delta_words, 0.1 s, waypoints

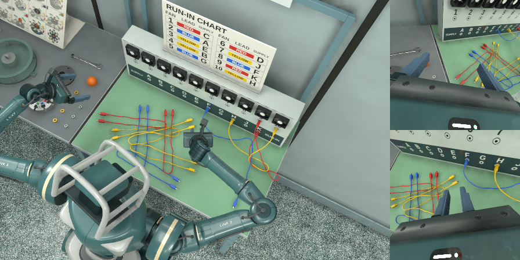R 68 1415 661, -1 71 71, 100 0 2, 24. L -412 1383 839, 69 53 48, 57 0 -82, 110. Base. Camera 1593, 4 90 43, 100 -4 0

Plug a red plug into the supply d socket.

R right 0 tipaway 0 L right 0 tipright 1 B498561499
